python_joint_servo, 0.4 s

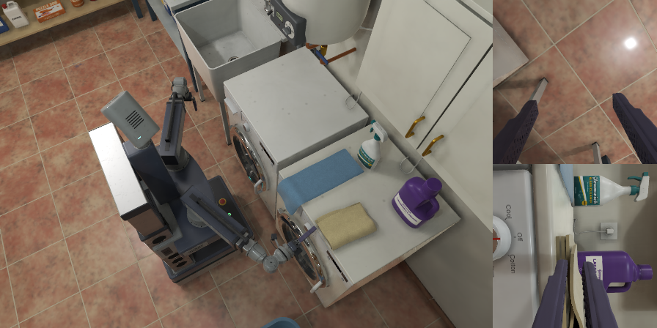R joints 69 10 10 88 -79 7, 433 -521 875, 98 18 -3, 5 -11 99, 15. L joints 60 12 12 0 -90 0, 262 537 644, 0 0 -100, -86 50 0, 80. Torso joints 392. Camera 17 -845 2367, 19 44 -88, 88 -47 -5
right.servo_j([1.207, 0.010, 0.010, 1.540, -1.386, 0.127])
right.gripper.move(0.015)
left.servo_j([1.048, 0.012, 0.012, 0.003, -1.569, -0.004])
left.gripper.move(0.080)
torso.move(0.392)

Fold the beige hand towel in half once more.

right.servo_j([1.189, 0.011, 0.011, 1.544, -1.381, 0.007])
